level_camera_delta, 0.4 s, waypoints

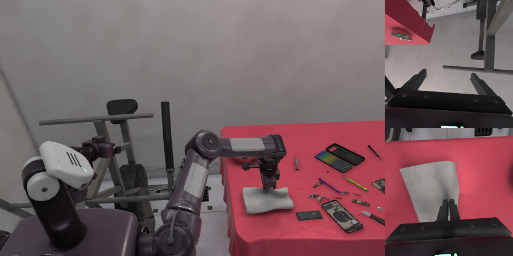R 230 896 905, 1 99 17, 2 -17 99, 5. L -361 638 946, 32 37 87, -94 0 35, 110. Camera 940, -5 53 85, 100 9 0

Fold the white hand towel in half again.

R500510503500500500495 L500500500500500500500
